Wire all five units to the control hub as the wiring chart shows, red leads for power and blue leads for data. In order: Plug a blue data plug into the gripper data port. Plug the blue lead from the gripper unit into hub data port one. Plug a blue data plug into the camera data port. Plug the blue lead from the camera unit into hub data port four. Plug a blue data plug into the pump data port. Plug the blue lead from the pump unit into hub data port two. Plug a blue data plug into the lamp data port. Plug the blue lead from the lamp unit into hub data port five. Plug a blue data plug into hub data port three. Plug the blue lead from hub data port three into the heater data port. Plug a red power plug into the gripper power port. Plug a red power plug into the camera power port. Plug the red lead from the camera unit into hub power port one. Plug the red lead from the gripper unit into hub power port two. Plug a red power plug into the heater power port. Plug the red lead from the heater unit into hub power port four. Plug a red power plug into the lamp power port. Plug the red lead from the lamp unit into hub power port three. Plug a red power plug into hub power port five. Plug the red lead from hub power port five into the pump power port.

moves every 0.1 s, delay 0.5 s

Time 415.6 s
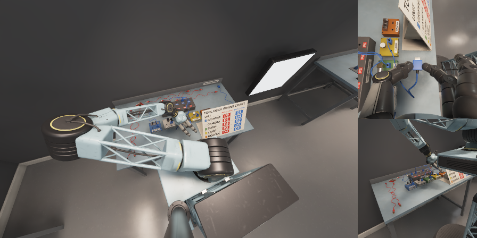C558 R517700373557582512526496403021t500478676i530597675m500522678r470599675e416583289

R513491541503485500500e528463542
R515495538503487499500
R514497533503489499500
R512498529503490500500
R512498527502491500500
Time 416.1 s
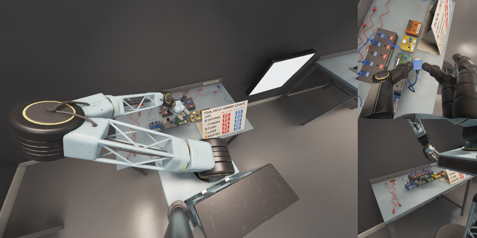C558 R510683385547584527552498414021t500478676i530594676m500522678r470595676e426560286

R512497525502492500500
R509497524502492500500
R509497524502492500500
R511497524502492500500e546479530
R510497524501492500500e542484527
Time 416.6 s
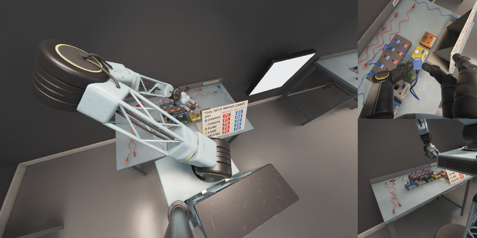C558 R517680404540582540570501428021t500478676i530594676m500522678r470595676e444541309

R509497524501491501500e539487525
R511497526502491501500
R513497530502490500500e540492526
R514498531502490500500e537495525
R512502532502489500500e533500528
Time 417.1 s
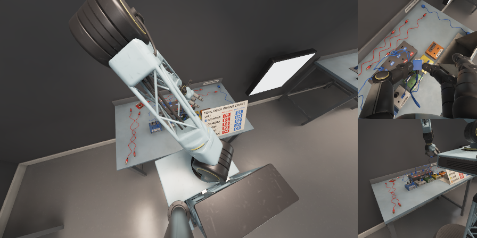C558 R523679417535581548579502439021t500478676i530594676m500522678r470595676e466527327

R511508533502489500500e529506531
R509518533502490500500
R506528532502492500500
R504535531503493499500e511530544
R502538530503493499500
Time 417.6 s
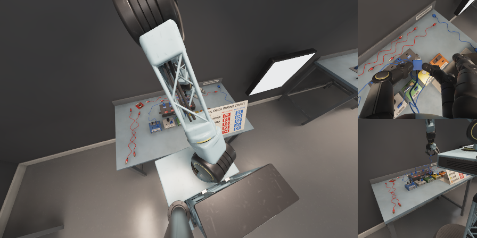C558 R528677432527579555589502454021t500478676i530594676m500522678r470595676e484523340

R502539528502494499500e506536541
R503539528502494500500
R503540527502494500500e506539536
R503541527503494499500
R501542522503495499500
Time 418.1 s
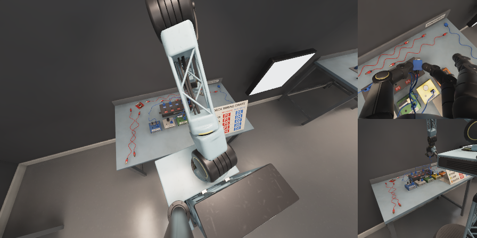C558 R532688450518577562595502469021t500478676i530594676m500522678r470595676e495532359

R499543516502496499500
R499544510501497499500
R498543504501497499500
R497537501e494535515
R498528499501499500500
